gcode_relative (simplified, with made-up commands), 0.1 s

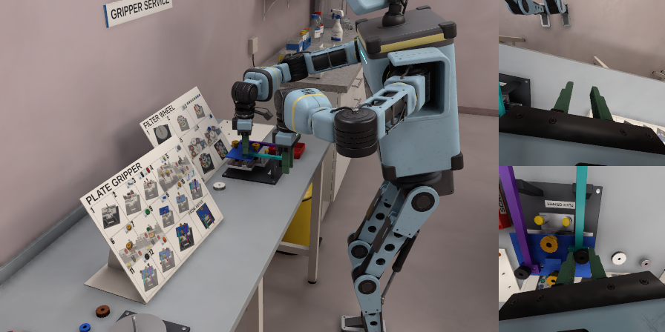R 506 5 108, 0 0 -100, -2 100 0, 24. L 352 272 173, 0 0 -100, 25 97 0, 33. Base. Camera 336 1596 828, 9 -89 -44, -100 -9 -1

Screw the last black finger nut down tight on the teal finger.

T1 G91 G1 X0.0 Y0.0 Z0.0 A0.0 B0.0 C-2.9 S16.4
